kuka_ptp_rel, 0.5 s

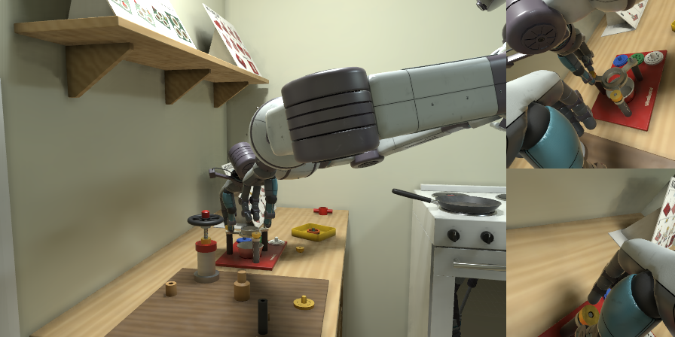R joints 82 23 -75 77 31 -97 101, 851 -125 112, 1 2 -100, 61 -79 -1, 18, tips 22 31 153, 23 86 154, 8 54 92. L joints 95 45 -91 112 57 -54 38, 677 48 189, 0 0 -100, -80 60 0, 49, tips 21 -23 153, 30 -93 155, 6 -93 154. Torso joints 521. Base. Camera 282 1089 457, 37 -92 -12, -93 -37 -1

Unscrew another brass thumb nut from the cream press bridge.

R: PTP_REL {A1 0.03, A2 -3.34, A3 1.57, A4 -4.93, A5 0.26, A6 -6.02, A7 7.54}
R: GRIP(18.3)
L: PTP_REL {A1 0.05, A2 0.03, A3 0.03, A4 0.01, A5 0.05, A6 0.00, A7 -0.04}
L: GRIP(49.4)
